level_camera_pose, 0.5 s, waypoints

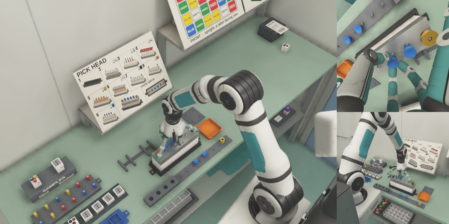R 16 1275 873, 0 100 0, -66 0 75, 19, tips 0 -17 147, 113 -37 129, 10 14 147, -10 14 148, -112 -36 130. Camera 1409, 0 78 63, 100 0 0
R504819468500600500434500575019t500500500i500500500m500500500r500500500l500500500

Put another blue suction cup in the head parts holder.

R504818468500600500433500574000t500529480i489504509m484479482r516478481l511504509
